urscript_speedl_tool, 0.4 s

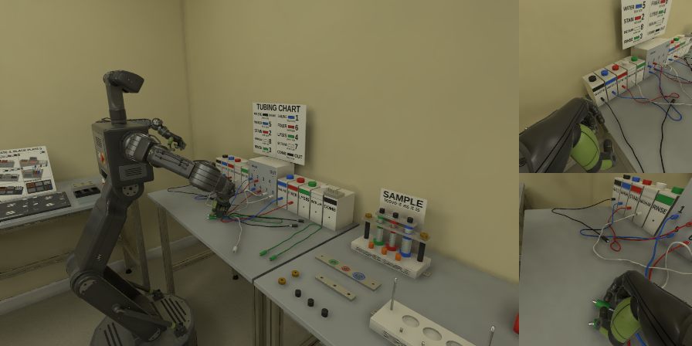R -235 592 1269, -45 89 -6, 15 14 98, 3, tips 18 33 107, 18 57 109, 6 45 63, -10 42 56, -22 41 51. L -525 376 1774, 18 90 -40, -92 0 -40, 17, tips 17 -24 106, 17 -69 108, 6 -44 74, -10 -40 66, -22 -39 59. Base. Camera 1445, 0 28 96, 100 1 0

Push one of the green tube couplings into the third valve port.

speedl(in_tool([0.027, 0.030, 0.008, 0.00, 0.00, 0.00]), a=5) # right
rq_move(255) # right
set_thumb([0.000, 0.000, 0.000]) # right
set_index([0.000, 0.000, 0.000]) # right
set_middle([0.000, 0.000, 0.000]) # right
set_ring([0.000, 0.000, 0.000]) # right
set_little([0.000, 0.000, 0.000]) # right
speedl(in_tool([0.001, 0.000, 0.000, 0.00, 0.00, 0.00]), a=5) # left
rq_move(210) # left
set_thumb([0.000, 0.000, 0.000]) # left
set_index([0.000, 0.000, 0.000]) # left
set_middle([0.000, 0.000, 0.000]) # left
set_ring([0.000, 0.000, 0.000]) # left
set_little([0.000, 0.000, 0.000]) # left
set_base([0.000, 0.000, 0.000])
